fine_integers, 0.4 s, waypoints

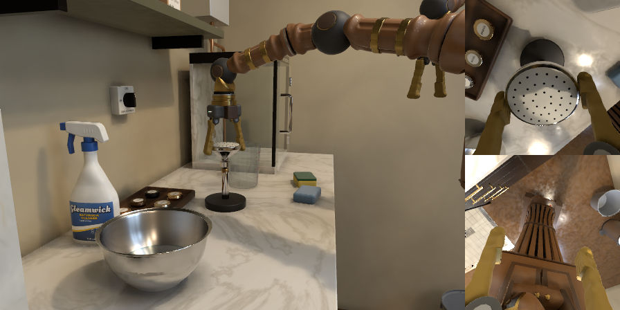R 296 39 319, 0 0 -100, 0 -100 0, 100. L 596 473 168, -1 -1 -100, 5 -100 1, 94. Camera -248 924 349, 85 -48 -21, -49 -87 0
29645,3878,31904,31377,14,-37,10000,59605,47324,16772,31354,782,-120,9410

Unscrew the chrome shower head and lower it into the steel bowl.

29629,3857,31906,31391,14,-20,10000,59711,47205,20064,31339,860,-115,8000
